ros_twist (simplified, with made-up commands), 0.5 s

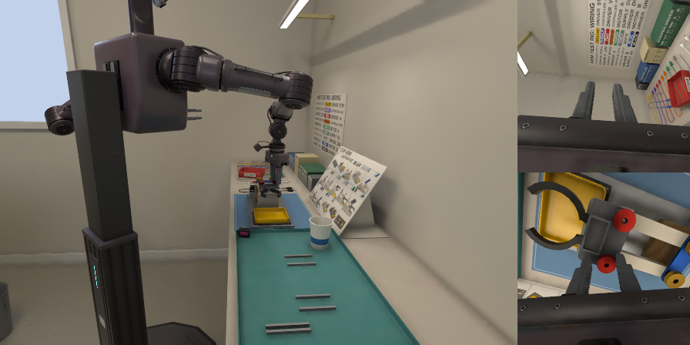R 484 -202 1010, -1 0 -100, 32 95 0, 32. L 446 263 1258, 94 -35 1, 1 0 -100, 24. Base. Camera -413 -919 1349, 72 65 -26, 67 -74 2

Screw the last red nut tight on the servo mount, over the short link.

right_twist: {linear: {x: 0.006, y: 0.001, z: 0.001}, angular: {x: 0.01, y: -0.01, z: 2.07}}
right_gripper: {position: 0.032}
left_twist: {linear: {x: 0.000, y: 0.000, z: 0.000}, angular: {x: 0.00, y: 0.00, z: 0.00}}
left_gripper: {position: 0.024}
cmd_vel: {linear: {x: 0.000, y: 0.000}, angular: {z: 0.000}}
